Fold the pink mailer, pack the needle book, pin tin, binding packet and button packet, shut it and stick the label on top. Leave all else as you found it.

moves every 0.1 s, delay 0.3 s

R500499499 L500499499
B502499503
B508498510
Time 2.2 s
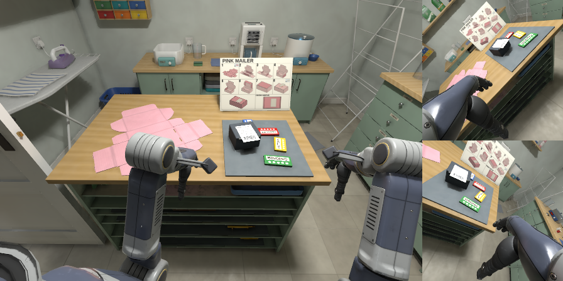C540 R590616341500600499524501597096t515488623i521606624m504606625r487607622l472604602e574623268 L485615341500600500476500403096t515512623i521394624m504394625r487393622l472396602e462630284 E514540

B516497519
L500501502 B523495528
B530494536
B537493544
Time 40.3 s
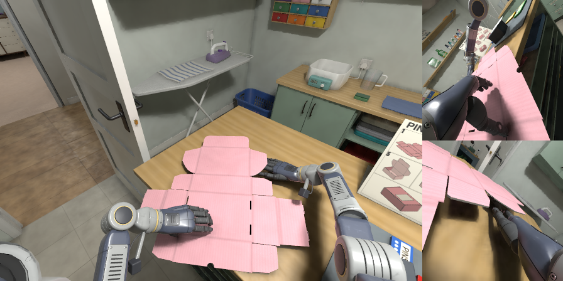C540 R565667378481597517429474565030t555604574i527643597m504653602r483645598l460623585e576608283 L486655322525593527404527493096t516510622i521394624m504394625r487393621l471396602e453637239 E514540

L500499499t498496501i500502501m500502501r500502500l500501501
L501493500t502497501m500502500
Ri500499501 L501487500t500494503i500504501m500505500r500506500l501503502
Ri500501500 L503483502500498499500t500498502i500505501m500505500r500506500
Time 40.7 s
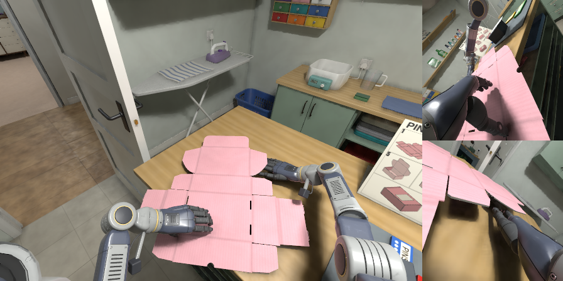C540 R565667378481597517429474565030t555604574i527643597m504653602r483645598l460623585e576608283 L486655322525593527404527494096t516510622i521395624m504394625r487393621l471396602e453637239 E514540

Ri500501500 L506481504499495498500t498496501i500506500m500509500r500509500l501506503
Ri500500501 L512486506498491496500i500505500m500505500l500504502
Ri500499501 L517492509497488495500t499493500i500508500m500509500r500509500l500507503
Ri499499501 L519496510497486494500t500490500i500512500m500511500l500506503
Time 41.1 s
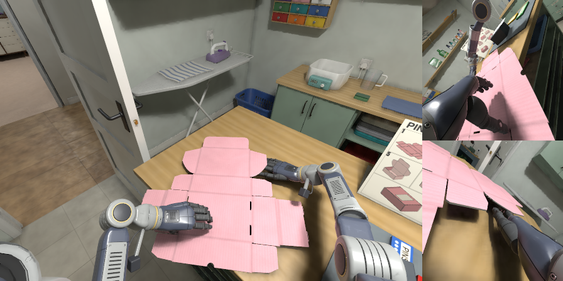C540 R565667378481597517429474565030t555604574i527644597m504653602r483645598l460623585e576608283 L487650323525593527404528491090t516505625i521400626m504399625r488400621l472399604e453637241 E514540

Ri499498501 L519496510497485494500t500490500i500511500m500512500r500510500l500508502
Ri500501499 L519497510497485495500t500491500i500510500m500512500r500513500l500511501
L519497511497485495500t500491500i500511500m500512500r500512500l500513500
Ri500502498 L520496510497485494500t500491500i500511500m500512500r500512500l500512500
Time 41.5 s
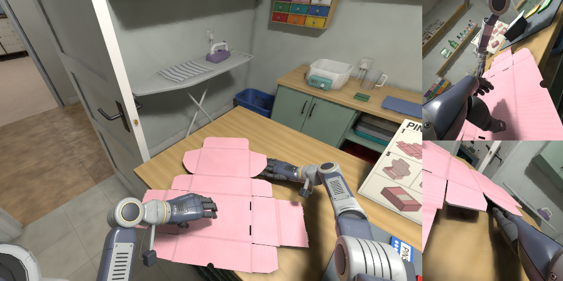C540 R565667378481597517429474565029t555604574i526642598m504653602r483645598l460623585e576608283 L496646328527592528412535469066t515495625i521414626m504413625r488411621l473410609e452637239 E514540

Ri500500499 L519496510497485494500t500492500i500512500m500512500r500512500l500511500
L519497510497485495500t500491500i500513500m500512500r500512500l500511500
Ri500501499 L519498510497486495500t500490500i500513500m500511500r500512500
Ri500501499 L517502509498489495500t500488500i500507500m500505500r500505500
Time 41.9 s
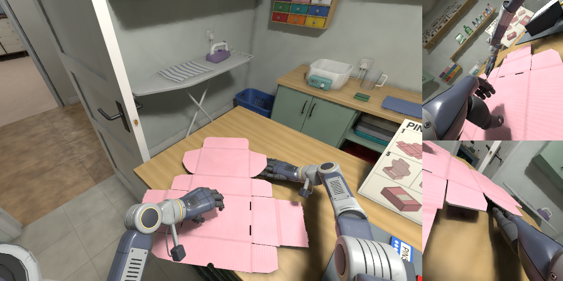C540 R565667378481597517429474565030t555604574i526644597m504653602r483645598l460623585e576608283 L504645333528592529423539450045t515485625i521425626m504426625r488424621l473424609e450637238 E514540

L515508508499493497500r500505500l500504500
L511511506500496498500t501489497i500507498m500504499r500502500
L506510504t500496500i500502500m500502500l500503500
Ri501500500 L502506501500500500500t501492498i500505499m500502499
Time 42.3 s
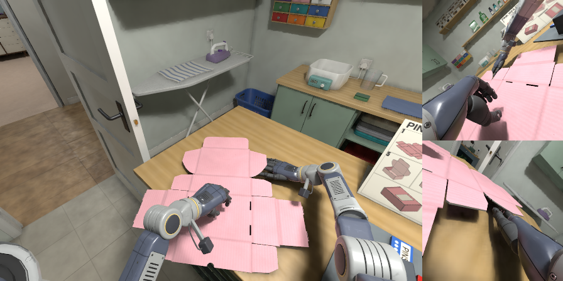C540 R565667378481597517429474565030t555604574i527644596m504653602r483645598l460623585e576608283 L512645338529591530436541435021t515474625i521438626m504437625r488437621l473433609e449637241 E514540

Lt501485495i499507497m500503498
L500500499t499500500i500498500m500500501
Lt499505502m500499501
hold
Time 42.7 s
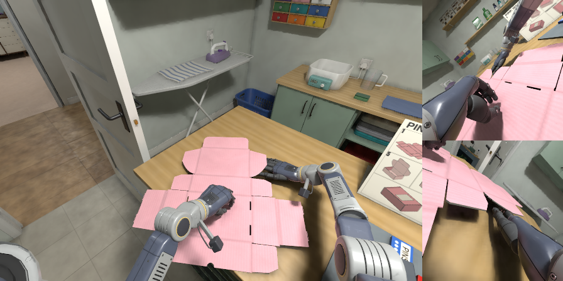C540 R565667378481597517429474565030t555604574i527644596m504653602r483645598l460623585e576608283 L514649339529591530438542434005t516462623i521444624m504440624r488438621l473437609e449637242 E514540

L500502499
Ri499499501 L500504499
L499505499
L499505499
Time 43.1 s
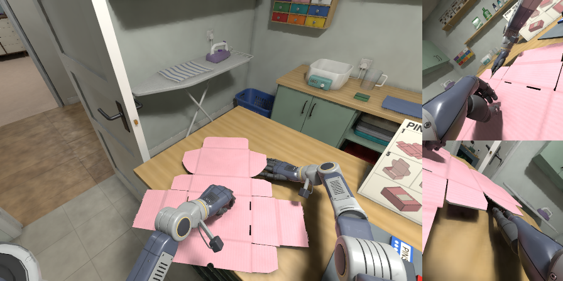C540 R565667378481597517429474565030t555604574i527644596m504653602r483645598l460623585e576608283 L515649339529591530438542434012t515466624i521440625m504439625r488438621l473437609e449637242 E514540

L500505499
L500505499t500501500
L500505499
L500505499
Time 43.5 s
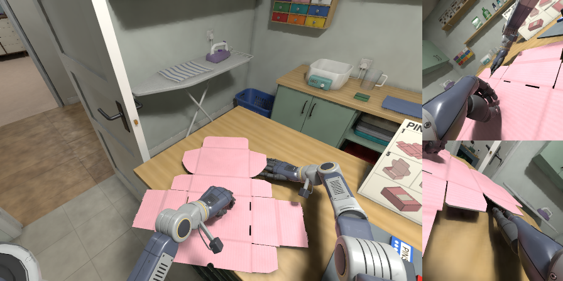C540 R565667378481597517429474565029t555604574i526643597m504653602r483645598l460623585e576608283 L515651339529591530438542434012t515466624i521439625m504439625r488438621l473437609e449637241 E514540

Ri500501499 L500504499
Lt501503500
hold
Lt501504501
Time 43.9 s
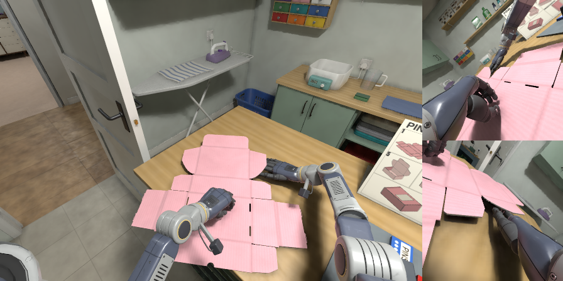C540 R565668378481597517429474565029t555604574i526643598m504653602r483645598l460623585e576608283 L515653339529591530438542434011t515465624i521439625m504439625r488438621l473437609e449637240 E514540

hold
L500503499
L500505499t501505501
Ri501501499 L500506499
L500506499t501505502
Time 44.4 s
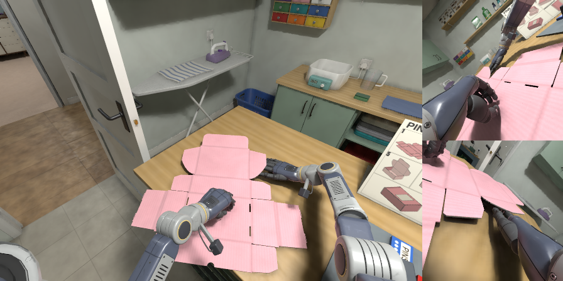C540 R565667378481597517429474565030t555604574i526643597m504653602r483645598l460623585e576608283 L515654340529591530438542434011t515465624i521439625m504439625r488438621l473437609e449637240 E514540

L500505499t501506502
Ri500501499 L500505499
L500507499t502507502
hold
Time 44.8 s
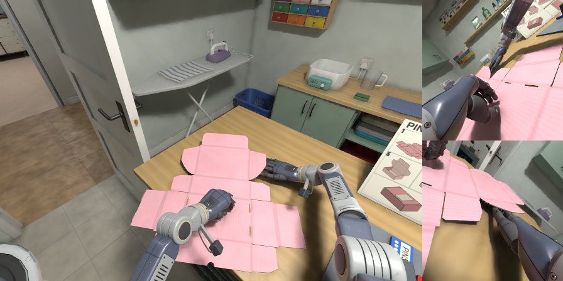C540 R565667378481597517429474565030t555604574i527643597m504653602r483645598l460623585e576608283 L515655340529591531438542434011t515465624i521439625m504439625r488438621l473437609e449637240 E514540

Ri500501498
Ri500502498 L501507499t501509502
Ri500501498
Ri500500499 Lt501510502
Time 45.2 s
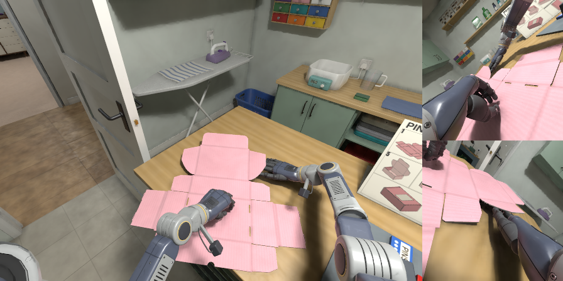C540 R565667379481597517429474565030t555604574i527644597m504653602r483645598l460623585e576608284 L515655340529591531438542434010t515464624i521439625m504439625r488438621l473437609e449637240 E514540

Ri500501499 Lt501511502
Ri500500499 L501508499
Lt501512502
R498498499i500499500
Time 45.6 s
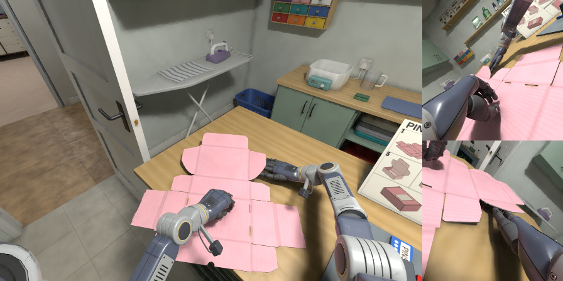C540 R565667379481597517429474565030t555604574i527644596m504653602r483645598l460623585e576608284 L515655340529591531438542434010t515464624i521439625m504439625r488438621l473437609e449637240 E514540

R496497499500500502500i500501500 Lt501513503
R493496499499500503500i500502499
R490495498499500503500i500500501
R489494497499499504500t502500500 Lt502514503
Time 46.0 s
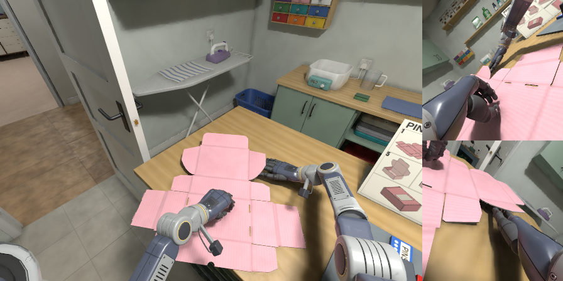C540 R565667379480597517429474565030t555604574i527643596m504653602r483645598l460623585e576609284 L514655340529591531438543434011t515465623i521439625m504439625r488438621l473437609e449637240 E514540

R489495495499499505500i500499500
R489494493499499505500t503500498i501501498
R489495492499498505500i500500499 Lt502514503
R490495492499498505500t505500497 Lt501515503
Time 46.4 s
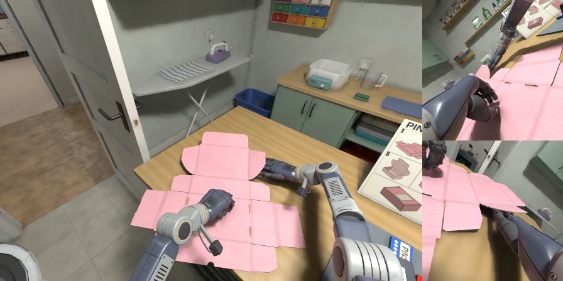C540 R561665378475596515430471565030t553604576i526644597m504653602r483645598l460623585e575610283 L514655340529590531438543434011t515465624i521439625m504439625r488438621l473437609e449637240 E514540

R489496492499497504500t505500497i500499501
R489496492499497504500
R488496492499496504500t508498498
R488496492500495503500 Lt501515503
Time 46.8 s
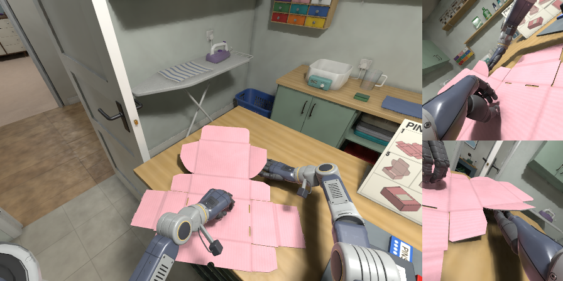C540 R556664375467594513431467565028t551605575i527644596m504653602r483645598l460623585e574612281 L514655340529590531438543434012t515466624i521439625m504439625r488438621l473437609e449637240 E514540

R488497493500493502500
R488498493500492502500t508498498 Lt501516502
R489498493501491502500t508498499
R490498492503491501500t508498499 Lt501517502
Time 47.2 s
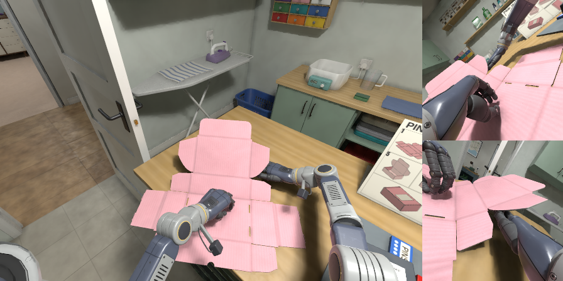C540 R552662372462592510429464561028t552605574i527643596m504653602r483645598l460623585e573612281 L514655340529590531438543434012t515466624i521439625m504439625r488438621l473437609e449637240 E514540

R490497492504491500500t508497499
R491498492505490500500t509497499
R492498492506490499500t509496499
R494498491507491499500t505498500 Lt501517503
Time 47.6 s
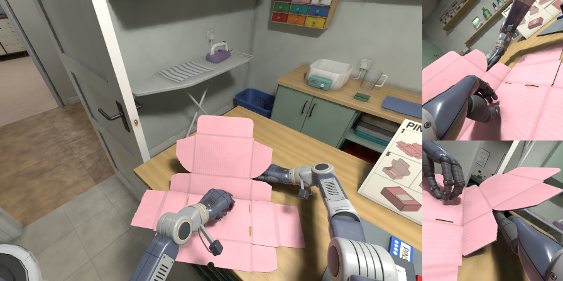C540 R547661369458591507423461551028t554605574i527643596m504653602r483645598l460623585e572610283 L515655340529590531438543434012t515466624i521439625m504439625r488438621l473437609e449637240 E514540

R495497489507491499500t506497500
R496499487507493499500t505497501
R497499487506494499500t508496501
R498499488504496499500
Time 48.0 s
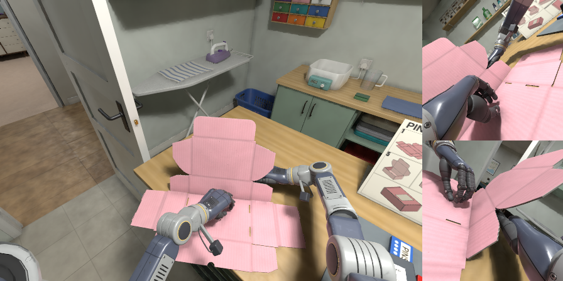C540 R545660367457590509417457537029t556605573i527643596m504653602r483645598l460623585e572610283 L515655340529590531438543434012t515466624i521439625m504439625r488438621l473437609e449637240 E514540

R499499490503498499500t507497501
hold
hold
R500501498501499500500
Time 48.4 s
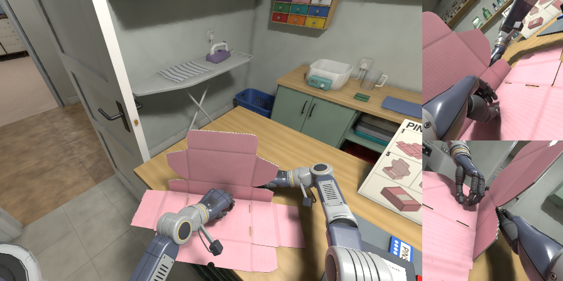C540 R543659363458590512415456529030t557603574i527643596m504653602r483645598l460623585e571615279 L515655340529590531438543434012t515466624i521439625m504439625r488438621l473437609e449637240 E514540

Rt504498501
Lt500518502
hold
hold
R503502500t503498500
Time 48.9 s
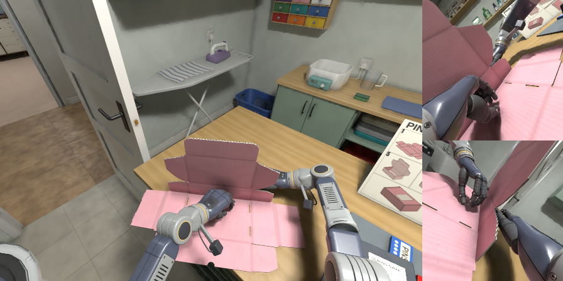C540 R543658362458590513415456528030t557603575i527643596m504653602r483645598l460623585e571616279 L515655340529590531438543434012t515466624i521439625m504439625r488438621l473437609e449637241 E514540

R506502502500500499500t503499500
R509502505500501498500
R511503505500501498500 Lt500517503
R513503503500502498500
R514504501500502498500
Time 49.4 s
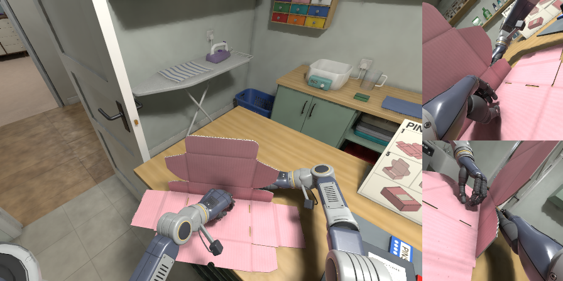C540 R546659363459590513414457529030t556603575i527643596m504653602r483645598l460623585e572614280 L515655340529590531438543434012t515467624i521439625m504439625r488438621l473437609e449637240 E514540

R515503500500502498500t503499499
R515503500500503498500
R515503499500503498500
R514503499t503499499
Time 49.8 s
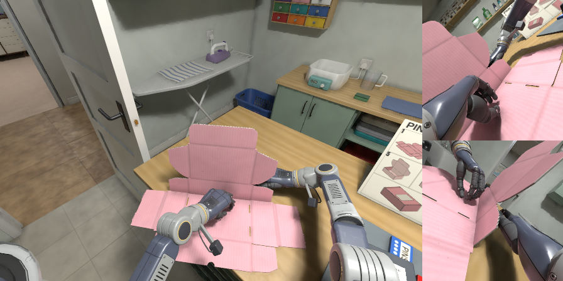C540 R551661364462591513414460531030t556603575i527643596m504653602r483645598l460623585e575611282 L515655340529590531438543434012t515466624i521439625m504439625r488438621l473437609e449637240 E514540

R511502499500501499500
R507501499500501499500t504499499
R503500499t505498500
Lt501516503
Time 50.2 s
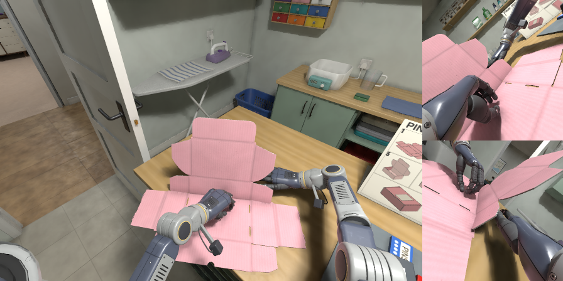C540 R557662365464592514414462535030t556603574i527643596m504653602r483645598l460623585e577610282 L515655340529590531438543434012t515466624i521439625m504439625r488438621l473437609e449637240 E514540

R500499499
Rt503499500
Rt502500499
hold
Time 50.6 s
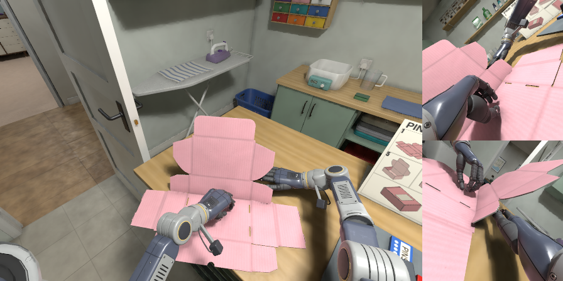C540 R559663365465593514414462536031t558603574i527643596m504653602r483645598l460623585e577610282 L515655340529590531438543434012t515466624i521439625m504439625r488438621l473437609e449637240 E514540

Rt500500499
Rt500500499
Rt500500499
Rt499501500
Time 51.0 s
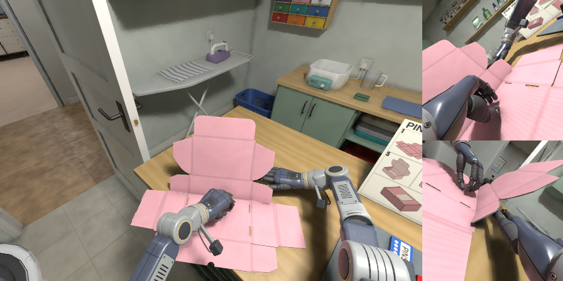C540 R559663365465593514414463535030t558603574i527643596m504653602r483645598l460623585e577610282 L515655340529590531438543434012t515466624i521439625m504439625r488438621l473437609e449637240 E514540

Rt499501500
Rt498501500
hold
Rt500500499
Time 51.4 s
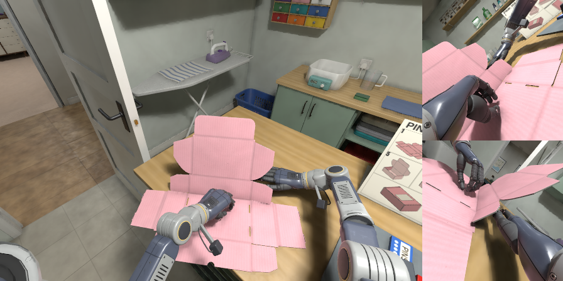C540 R559663365465593514414462535030t555604574i527643596m504653602r483645598l460623585e577610282 L515655340529590531438543434012t515466624i521439625m504439625r488438621l473437609e449637240 E514540

hold
Rt501500499
Rt502500499
Rt501500499
Rt500501499
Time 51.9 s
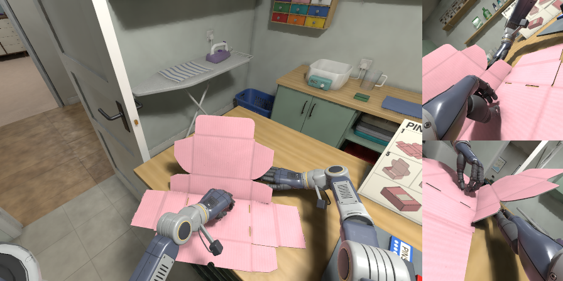C540 R559663365465593514414462535029t553604574i527643596m504653602r483645598l460623585e577610282 L515655340529590531438543434012t515466624i521439625m504439625r488438621l473437609e449637240 E514540

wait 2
Rt499501499
Rt500500499
hold
Rt501500500
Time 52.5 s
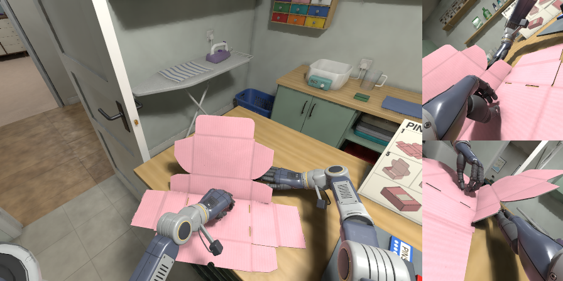C540 R559663365465593514414462535028t551605574i527643596m504653602r483645598l460623585e577610282 L515655340529590531438543434012t515466624i521439625m504439625r488438621l473437609e449637241 E514540

Rt501500500
hold
hold
hold
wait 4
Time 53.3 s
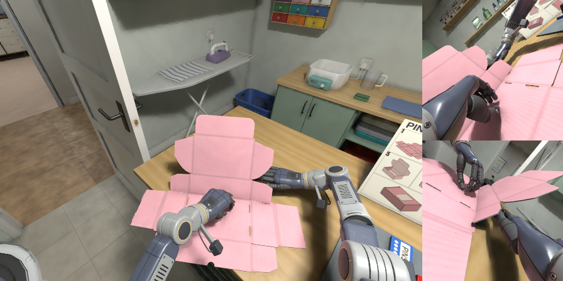C540 R559663365465593514414462535028t550606574i527643596m504653602r483645598l460623585e577610282 L515655340529590531438543434012t515466624i521439625m504439625r488438621l473437609e449637241 E514540

hold
Rt501499500
hold
R497500500499502500500
R495501502498505500500t501500500
R492502503497507501500t503499500 Lt501516503
R489503503496508501500t502500500
R487502503497507501500t501500500
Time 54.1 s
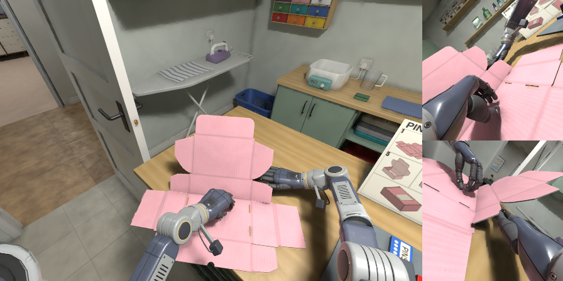C540 R558663365465593514416463539028t550605574i527643596m504653602r483645598l460623585e576612281 L515655340529590531438543434012t515466624i521439625m504439625r488438621l473437609e449637241 E514540

R486501503498505501500t501500500
R485500503499503501500t499500500
R486499503499502501500
R489499503500501501500
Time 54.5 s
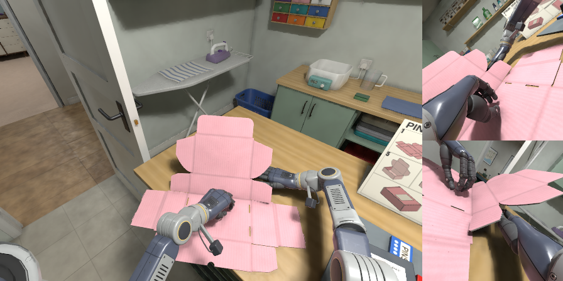C540 R552664367465593512421464550028t551605574i527643596m504653602r483645598l460623585e573615278 L515655340529590531438543434012t515466624i521439625m504439625r488438621l473437609e449637241 E514540

R491499501
R495499500t501500500
R499500500500501500500
Lt500517503
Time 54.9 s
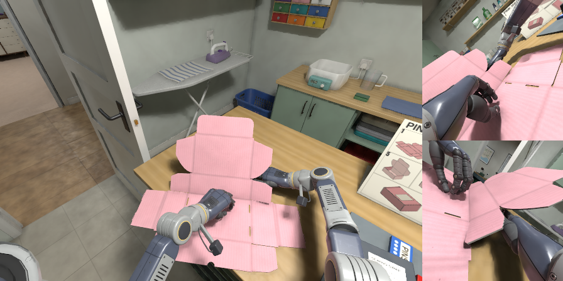C540 R548664368464592512422463551028t550605574i527643596m504653602r483645598l460623585e571616278 L515655340529590531438543434012t515466624i521439625m504439625r488438621l473437609e449637241 E514540

R500499499
Rt500500499
hold
hold
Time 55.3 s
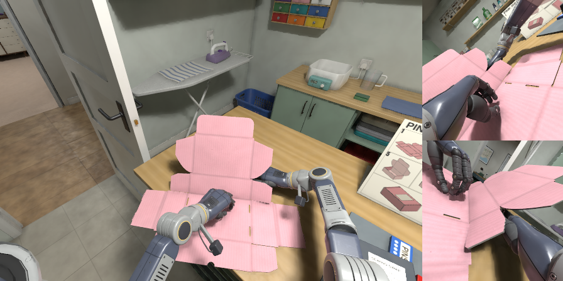C540 R547664368464592512423463551028t551605574i527643596m504653602r483645598l460623585e571616278 L515654340529590531438543434012t515466624i521439625m504439625r488438621l473437609e449637241 E514540

Rt501500500 L500505497
Rt503499500 L500500496
Rt502500500 L501495494501501499500
L501492490504503496500
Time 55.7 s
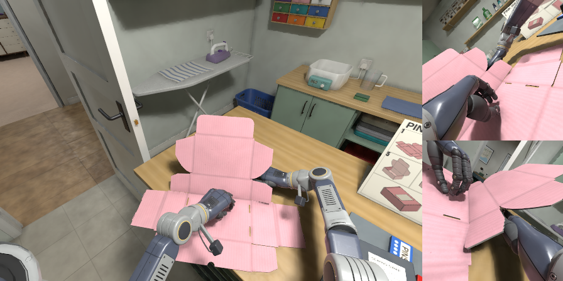C540 R547664368464592512423463551028t550605574i527643596m504653602r483645598l460623585e571616278 L515654340529591531438542434014t515469625i521439625m504439625r488438621l473437609e449637240 E514540

L502493484507505492500t500507500
Rt500500501 L504496481509507490500t500498499
L504499481509507489500t500488498
Rt501500501 L504500482509507488500t500487498
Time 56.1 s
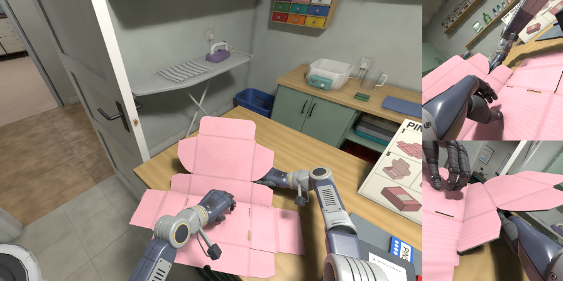C540 R547664368464592512423463551028t552605574i527643596m504653602r483645598l460623585e571616277 L516651334538586535438552441028t515482627i521439625m504439625r488438621l473437609e448636235 E514540

Rt503499500 L504500482510507489500t500490498
L503500483510506489500t500495499
Rt499500500 L503503484508506490500
Rt501500500 L503505486506505492500t500499500
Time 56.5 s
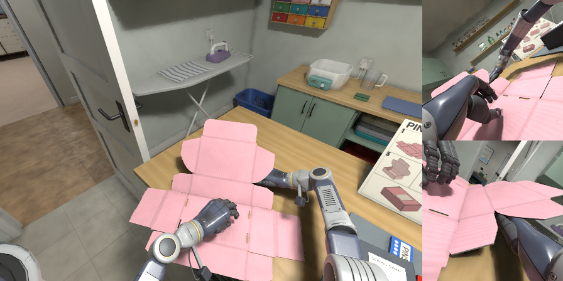C540 R547664368464592512423463551029t554605575i527643596m504653602r483645598l460623585e571616278 L518651328554574541442567454015t515469625i521439625m504439625r488439621l473437609e444633226 E514540

L502506490504503495500
Rt502499500 L501507493502501498500
Rt501500500 L501505496501500499500
Rt501500500
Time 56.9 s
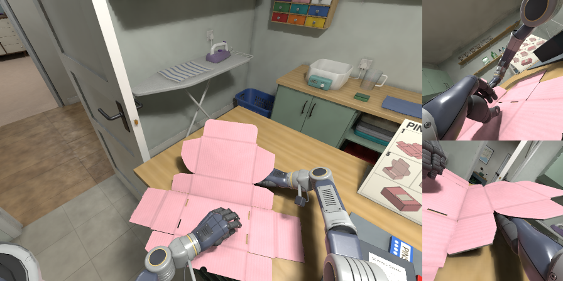C540 R547664368464592512423463551029t555604575i527643596m504653602r483645598l460623585e571616278 L520652322564563543448578464013t515468624i521439625m504439625r488439621l473437609e444631223 E514540

hold
hold
L500501499
Rt501500500 L500504499
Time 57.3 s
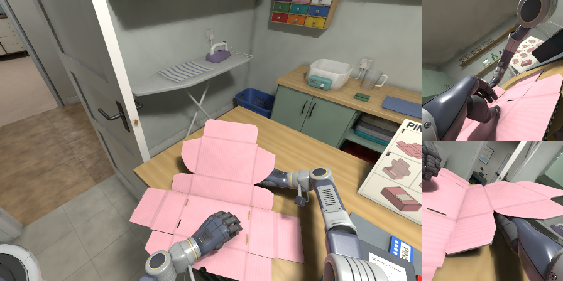C540 R547664368464592512423463551030t556604575i527643596m504653602r483645598l460623585e571616278 L520654321565562544449578465013t515467624i521439625m504439625r488439621l473437609e444631222 E514540

Rt500500499 L500506499
Rt501500500 L500506499
Rt497501500 L500506499t499505501
Rt494502500 L501506500t499507502
Rt497501500 L501506500t499509502
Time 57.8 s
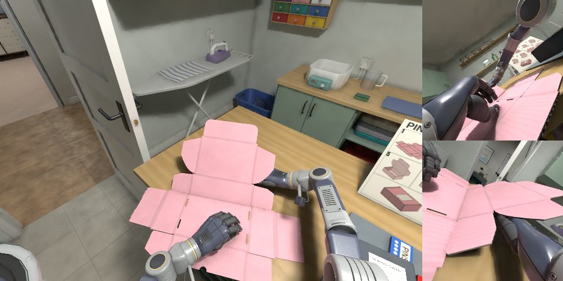C540 R547664368464592512423463551030t557603574i527643596m504653602r483645598l460623585e571616278 L520655322565562544449578465008t515462623i521439625m504439625r488439621l473437609e445631222 E514540

Rt501500500 L501506500t499512503
Rt504499500 L501507500t499514503
Rt503499500 Lt499516504
Lt499518504
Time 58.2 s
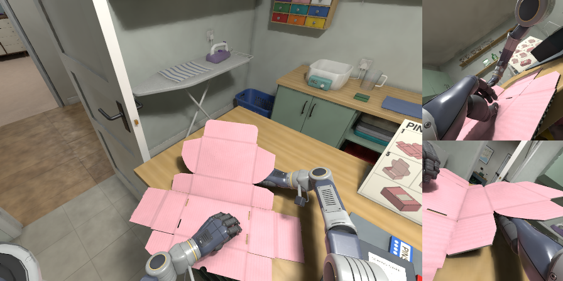C540 R547664368464592512423463551029t553605574i527643596m504653602r483645598l460623585e571616278 L520656322565562544449579465005t515459622i521439625m504439625r488439621l473437609e445631223 E514540

Rt499500500 Lt499520505
Rt502499500 Lt499522505
Rt501500500 L501507500t499523505
Lt499524504
Lt499525504
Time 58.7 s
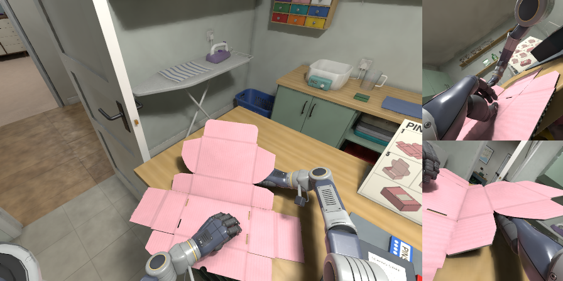C540 R547664368464592512423463551029t555604575i527643596m504653602r483645598l460623585e571616278 L520656322565562544449579465005t515459622i521439625m504439625r488439621l473437609e445631223 E514540

Rt501500500 L501507500t499527504
Rt501500500 L501504499t499528504
L501501498t499529504
Rt498501500 L500498496t499528503
Rt500500499 L498497492t499527502
